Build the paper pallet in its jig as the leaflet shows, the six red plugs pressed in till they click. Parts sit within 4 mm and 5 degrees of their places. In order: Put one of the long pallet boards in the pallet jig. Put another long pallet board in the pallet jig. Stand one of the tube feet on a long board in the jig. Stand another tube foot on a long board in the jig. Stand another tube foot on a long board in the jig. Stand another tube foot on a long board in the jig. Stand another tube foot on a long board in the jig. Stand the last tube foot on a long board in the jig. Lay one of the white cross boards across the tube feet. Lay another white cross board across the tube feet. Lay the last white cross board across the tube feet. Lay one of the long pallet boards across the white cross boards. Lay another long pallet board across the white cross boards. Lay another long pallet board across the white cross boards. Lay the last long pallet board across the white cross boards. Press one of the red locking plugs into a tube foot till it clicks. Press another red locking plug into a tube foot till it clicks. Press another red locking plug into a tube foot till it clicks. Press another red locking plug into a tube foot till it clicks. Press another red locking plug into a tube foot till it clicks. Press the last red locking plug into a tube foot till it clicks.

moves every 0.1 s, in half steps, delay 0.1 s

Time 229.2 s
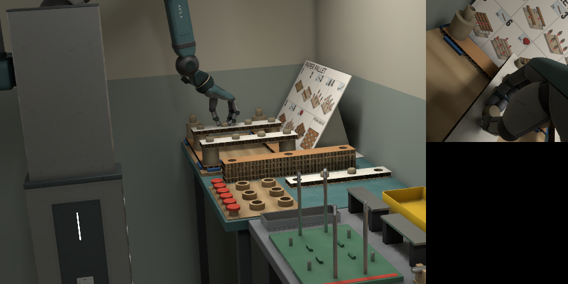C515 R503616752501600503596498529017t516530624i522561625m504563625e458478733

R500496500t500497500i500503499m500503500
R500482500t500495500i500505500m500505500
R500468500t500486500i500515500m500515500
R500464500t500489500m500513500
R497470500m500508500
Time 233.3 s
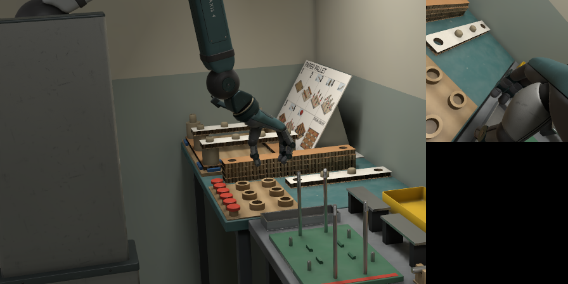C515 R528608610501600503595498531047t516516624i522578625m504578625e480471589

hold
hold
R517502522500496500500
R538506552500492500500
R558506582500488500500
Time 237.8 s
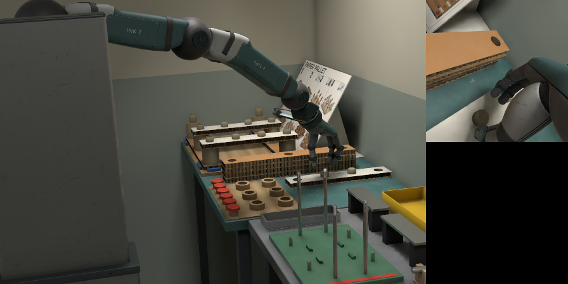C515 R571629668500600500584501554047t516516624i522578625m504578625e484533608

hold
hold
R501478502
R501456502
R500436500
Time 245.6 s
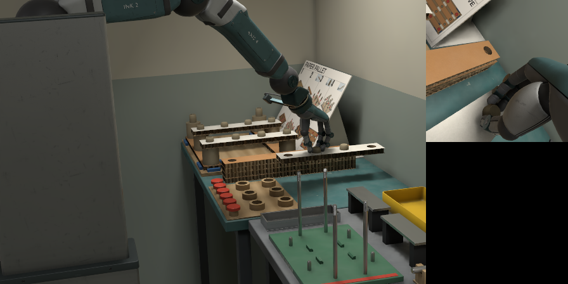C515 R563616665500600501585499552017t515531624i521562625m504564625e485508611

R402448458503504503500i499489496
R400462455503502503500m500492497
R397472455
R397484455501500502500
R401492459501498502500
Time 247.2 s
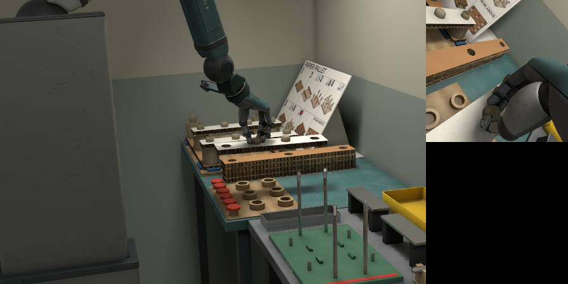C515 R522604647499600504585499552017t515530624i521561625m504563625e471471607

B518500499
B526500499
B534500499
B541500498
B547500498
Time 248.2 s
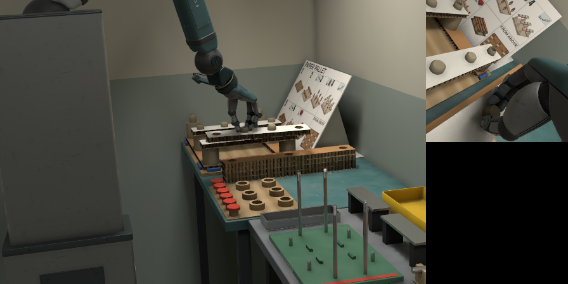C515 R515604687499600504586499551017t515530624i521561625m504563625e463471651

B573500497
B575500497
B575500497
B575500497
B574499497
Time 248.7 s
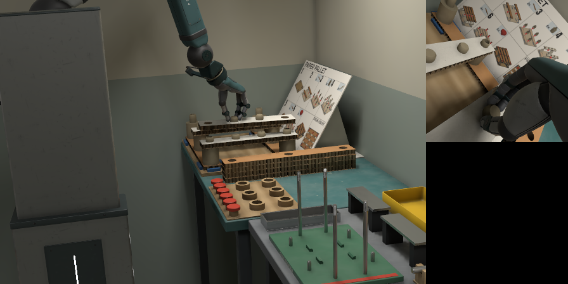C515 R509604720499600504586499550017t515530624i521561625m504563625e457471681

B573499497
B570500498
B566500500
B562500498
B558500497
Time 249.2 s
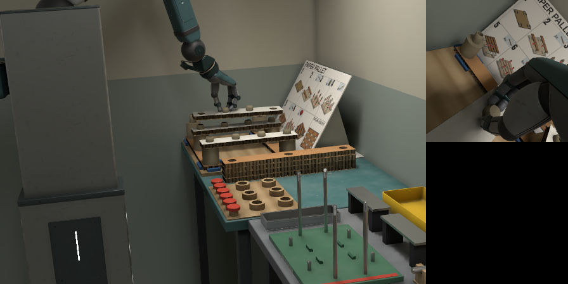C515 R503604756499600504587499550017t515530624i521561625m504563625e451471717

B553500498
B547500498
B540500498
B533500499
B525500499
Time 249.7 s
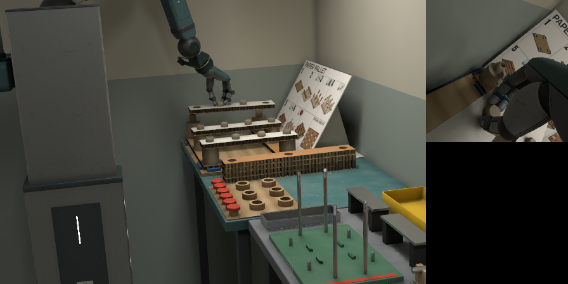C515 R499604783499600504587499549017t515530624i521561625m504563625e447471745

B518500499
B510500500
hold
hold
hold
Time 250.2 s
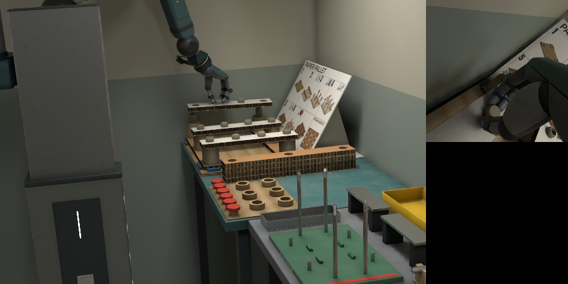C515 R499604789499600504587499549017t515530624i521561625m504563625e446471750

hold
hold
R490502512501498499500
R481506526503496497500
R479510528501494499500
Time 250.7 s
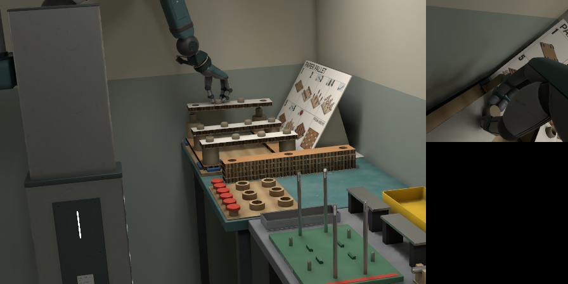C515 R497604790499600505587498550017t515530624i521561625m504563625e445471752

R485512519501496499500
R491518508
R497526500
R500528500
R501522501
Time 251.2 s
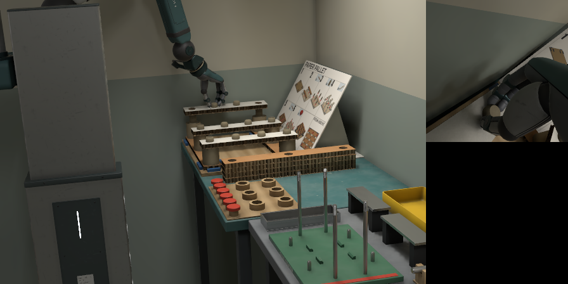C515 R495609794500600506586497552017t515530624i521561625m504563625e447476755

R500514500
hold
hold
hold
R500506503
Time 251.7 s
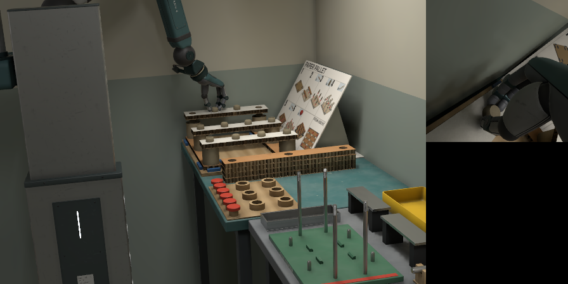C515 R495611794500600506586497552017t515530624i521561625m504563625e448477755

R498510504
R499510501
R497506497
R499506496t502513496i500491497m501492497
R502506496t502515496i500489497
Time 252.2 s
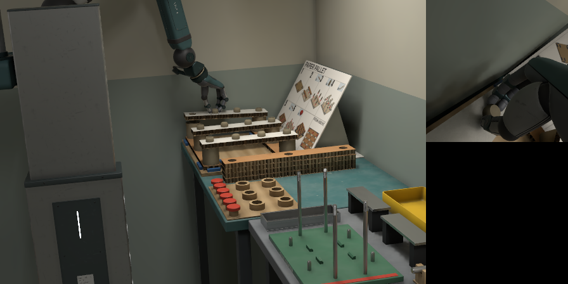C515 R495613794500600506586497552017t515531623i521562625m504564626e448478756

R503508497t502516495i499488496m501490496
R503508500
R501510501
R500508500t501514496i499491497m500493497
R499508499t501511497i500493497
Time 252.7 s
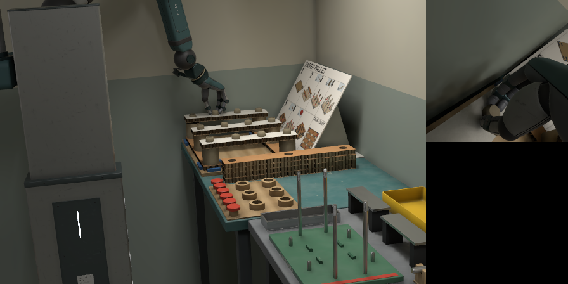C515 R495615794500600506586497552017t515531624i521561625m504563625e449480756

R499508499
Ri499493498m500494498
R500502500i499493498
Rt501514496i499492497
Ri499491497m501493497
Rt501512497i499493498m501494498
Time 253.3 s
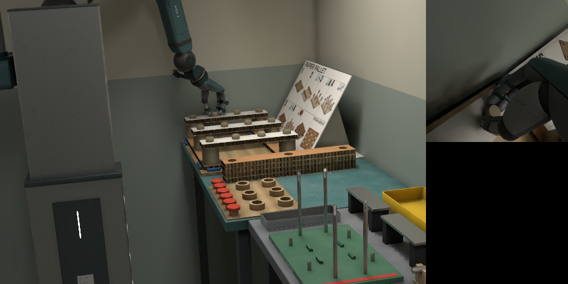C515 R495616794500600506585497552018t515530624i521562625m503564625e449481756

Rt500504499i500498499m500498499
R501504499t500499500i500501500m500501500
R500502497t500497500i500503500m500503500
R499496499t500495500i500505500m500505500
R500484500t500484500i500516500m500515500
R501470501t500487500i500515500m500513500
R500466500t500491500i500510500m500508500
R500468500t500498500i500502500
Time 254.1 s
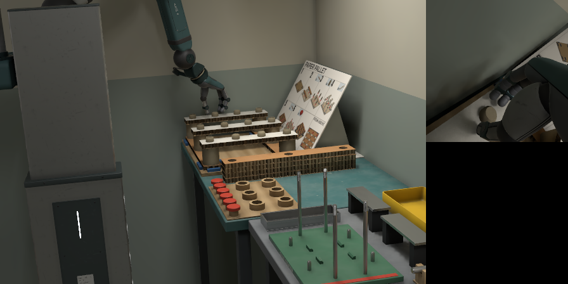C515 R495612794500600506586497552046t515517624i521578625m503578625e447477755

R501480501m501500500
hold
R500500500
hold
Rt506488500i500492500m500493500
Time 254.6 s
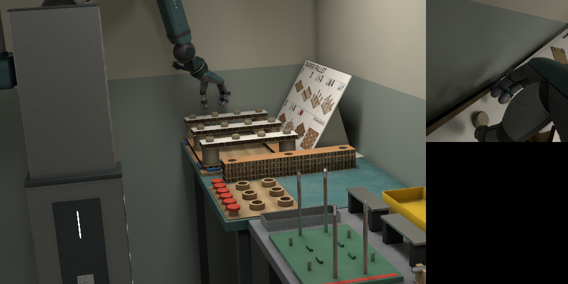C515 R495608794500600506586497552047t515516624i521578625m504578625e446475754

Ri501490502m499490503
Ri500480495m500480493
Ri500480494m500480492
Ri499480493m501481491
Ri499482491m501483489
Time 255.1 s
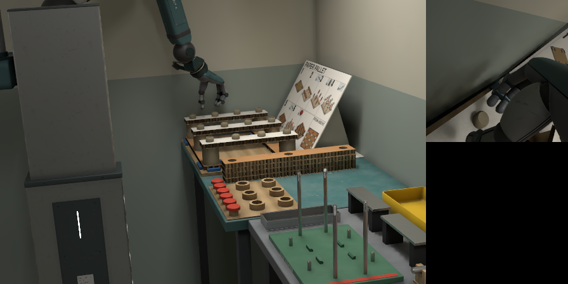C515 R495608794500600506586497552034t521504624i521553620m504554619e446475754

Ri498484490m501484487
Ri498490492m501485487
Ri499495496m500487486
Rm500489485
Rm500492486
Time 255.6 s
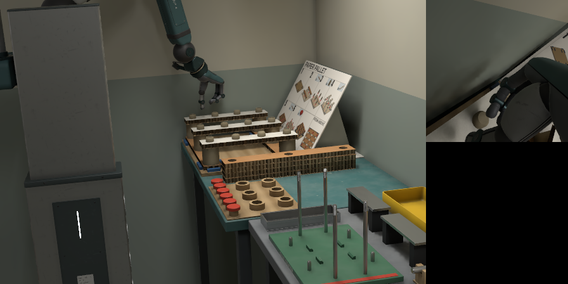C515 R495608794500600506586497552015t521504624i520537610m505531598e446475754

Rm500496489
Rm500499491
Rm500501493 B500500499
Rm500502494 B500500493
Rm500502494 B500500482
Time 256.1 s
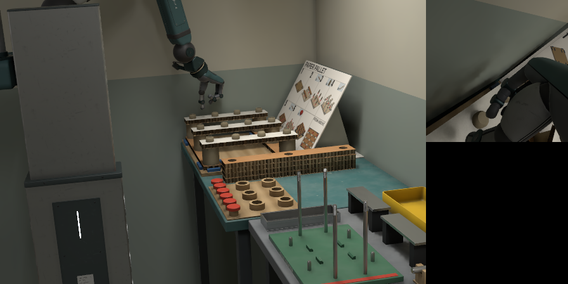C515 R495608793500600506586497551013t521504624i520536610m505528582e447475754

Rm500502494 B500500469
R501500499m500502494 B500500456
R501500499m500503494 B500500445
R501500499m500503495 B500500436
R501500498m500504495 B500500429
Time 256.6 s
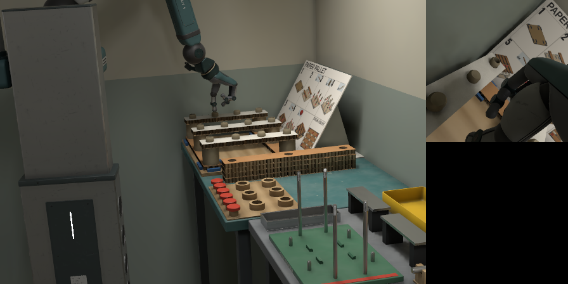C515 R510608774501600506593497536015t521504624i520536610m505532573e455475744

Rm500504495 B500500424
Rm500504496 B500500420
Rm500504496 B500500419
Rm500504496 B500500421
Rm500503497 B500500426
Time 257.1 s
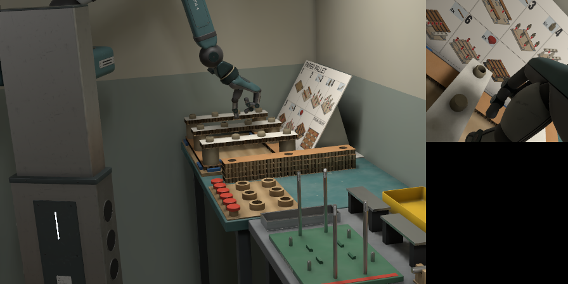C515 R525609741502600505599497511018t521504624i520536610m505538566e464475727

B500500432
B500500440
B500500449
B500500461
R500500502 B500500474
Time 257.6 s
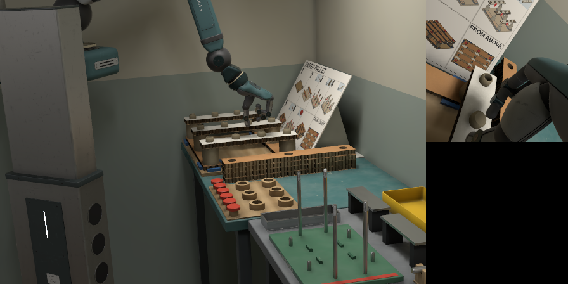C515 R532609708504600505599497488019t521504624i520536610m505540564e469475707

B500500487
R500500502
hold
hold
hold
R508486489507510505500
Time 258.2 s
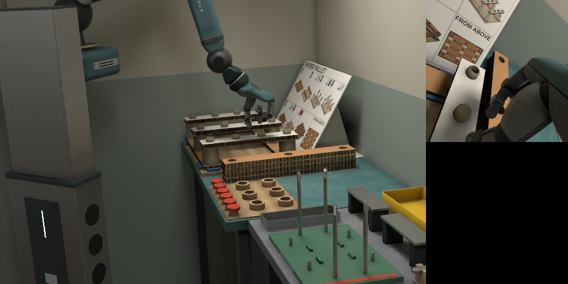C515 R532609705504600505599497486019t521504624i520536610m505540564e469475705

R519476476515522512500
R534484460523540521500
R542500445530554528500
R543514437534564533500
R541516435532570535500
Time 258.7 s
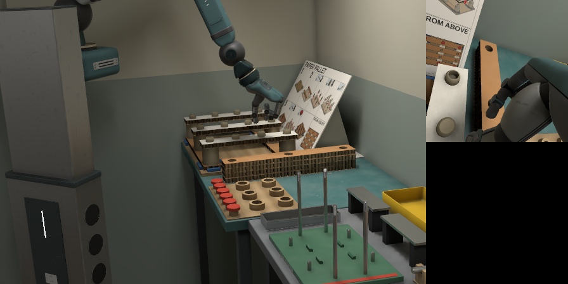C515 R539606697492597524588518457019t521504624i520536610m505540564e470477699

R535516436530572534500
R531516438525572536500
R528528441521572537500
R527540447518568535500
R517558464511548526500
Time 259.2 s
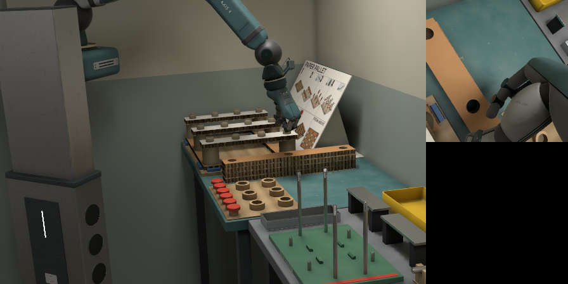C515 R547612683488583554535554424019t521504624i520536610m505540564e476497691

R508568483504528515500
R503564496
R502548502500504500500
R500526502
hold
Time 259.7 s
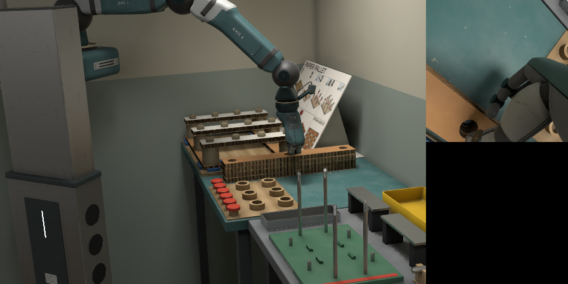C515 R549625680491580559515560421019t521504624i520536610m505540564e479512689

R500500500
hold
hold
R502512500500498500500
R502524500500496500500
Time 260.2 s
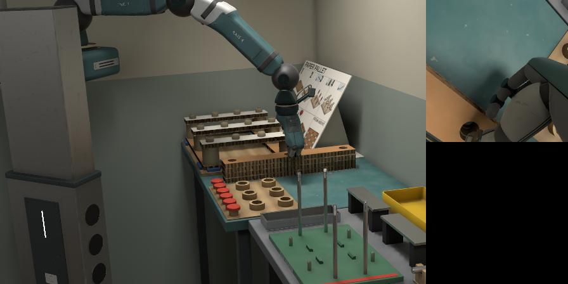C515 R549627680491580559515559421019t521504624i520536610m505540564e479512689

R500532500
R500528500
R500520502
R501508504
R499502506
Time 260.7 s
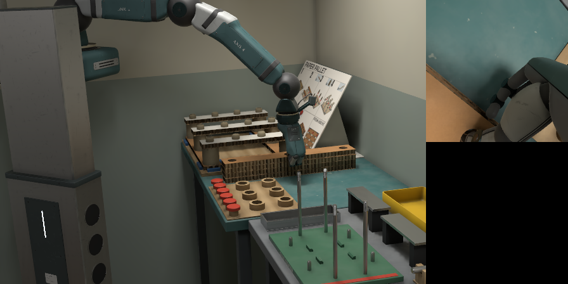C515 R550633680490580559517559421019t521504624i520536610m505540564e479519689

hold
hold
R500500502
hold
hold
Rt499509501
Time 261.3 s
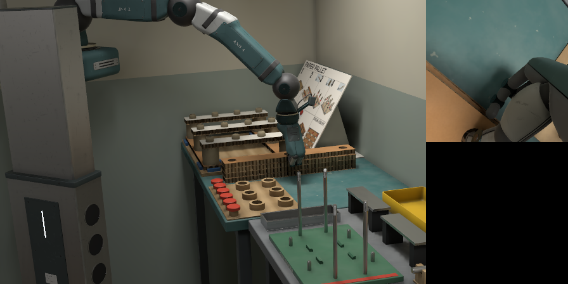C515 R550633681490580559516559421019t521504624i520536610m505540564e479519690

Rt497508501
hold
Rt498508500
Ri500501499
R498500500t500507500i500501500
Rt501507500i500500499
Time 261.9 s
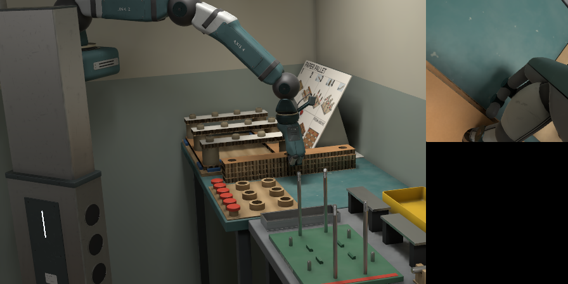C515 R550633681490580559516559421012t519512625i520538610m505540564e479519690

Ri500499499
Rt501506500i500497498
Ri500498499
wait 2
R500498500
R500492500
R495470495
R483446490500502500500
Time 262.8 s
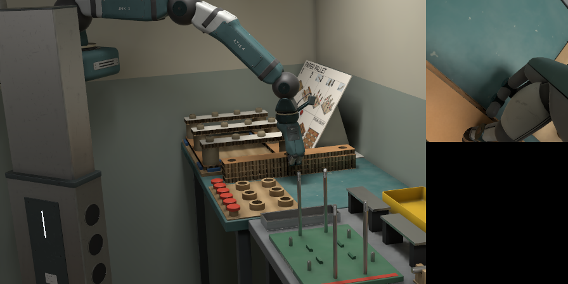C515 R549632681490580559516559421011t520513625i520538610m505540564e479516689

R458422482500506500500
R432410479500504500500
R416414495500492500500
R412430520498478500500
R436456558498458498500
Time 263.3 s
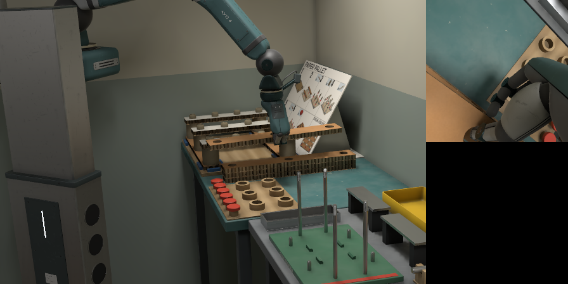C515 R537614678491581558517559421011t519513625i520538611m505540564e474491687

R462478590496442497500
R479492608497434496500
R481494612497434496500
R470494615497434496500
R460496616497434496500
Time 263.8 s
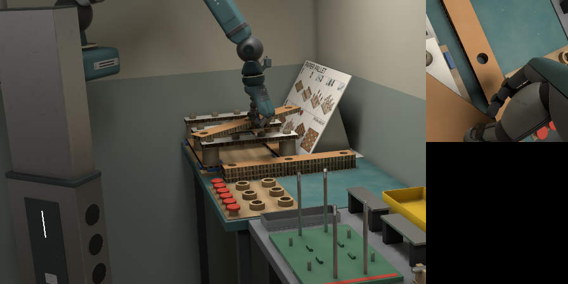C515 R525608699469583546554555437011t519513625i520538611m505540564e470478699

R448496618497434496500
R438494617497436496500
R426494615497436494500
R418494612497436494500
R415494610497438496500
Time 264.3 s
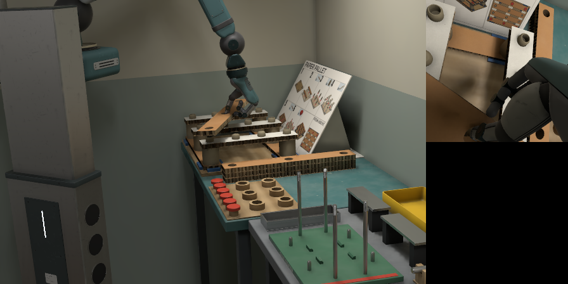C515 R508607730453587516585549482011t519513625i520538611m505540564e465469721

R420496602497442496500
R444512571498460498500
R471530538498480500500
R490526515500494500500
hold
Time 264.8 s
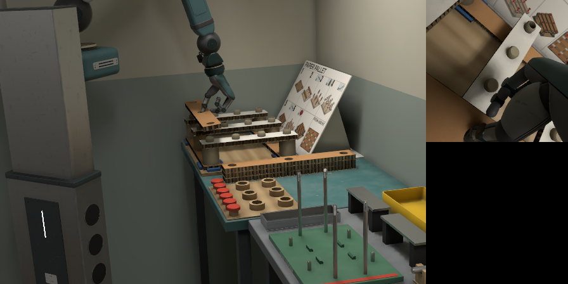C515 R494610747453588496587547513011t519513625i520538611m505540564e462468732

R498502502
R498500502
hold
hold
R502500500
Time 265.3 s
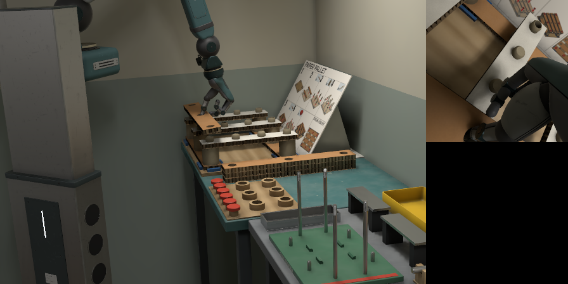C515 R494610748453588497588547513011t519513625i520538611m505540564e462469732

hold
hold
hold
R498508502497500508500
R494516501496500512500
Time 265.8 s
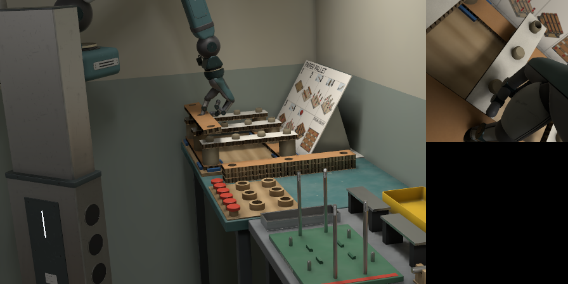C515 R494610748453588496587547513011t519513625i520538611m505540564e462469732

R494518501497500510500
R498514502
R498514502
R498514502
R498516500
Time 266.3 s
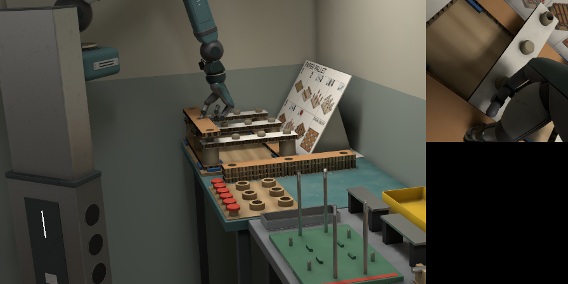C515 R493615748448585495584552512011t520513625i520538610m505540564e465473733

R500514500
R500508498
hold
hold
hold
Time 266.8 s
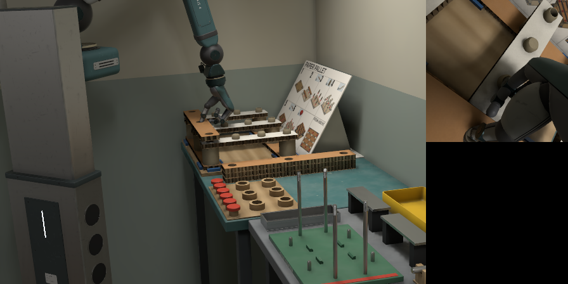C515 R492617748448585495585552512011t520513625i520538611m505540564e466475733

hold
hold
R498500500
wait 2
Rt500505500i500497498
hold
Rt503492500
hold
Rt503492500
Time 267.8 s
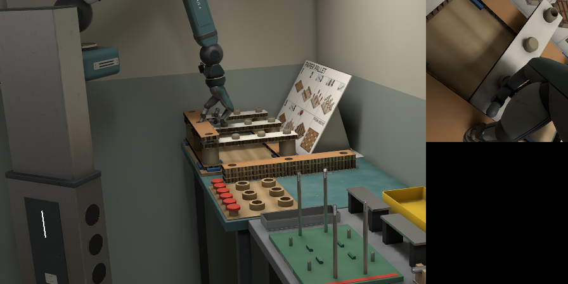C515 R492617748448585495585552512012t520512626i520537610m505540564e466475733

Rt502492499i500499500
Rt500493499
Rt500494499i500501501
hold
Rt499499500i500502502
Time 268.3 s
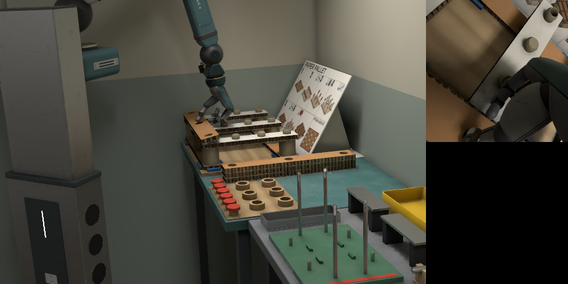C515 R492617748448585495584552512023t523500625i520536609m505540564e466475733

Ri500503501
Ri500502501
Ri500501500
Ri500499499
Ri500498499
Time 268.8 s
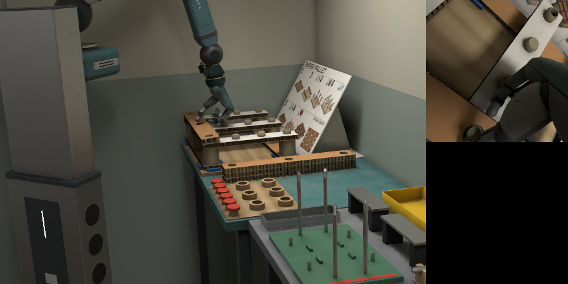C515 R492617748448585495585552512025t522499625i520539611m505540564e466475733

Ri499496498
R504500501i499495497
R508496501500502500500i498495497
R513478494500506500500t500501500i500499499
R521460479500514500500t500503500i501502501
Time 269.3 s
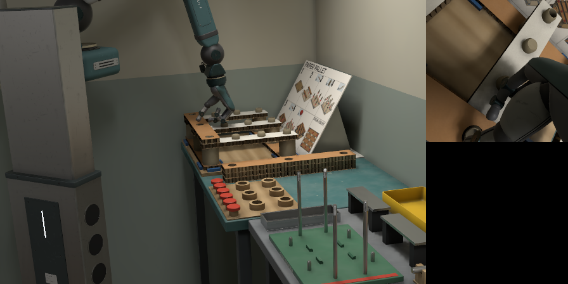C515 R494615748448585496585552510022t522499625i519533607m505540564e465474733

R546464440502538502500i501503502
R574480401501564504500t499503500
R589496379503576504500
R594502375503576504500
R589504379503574504500i500501500
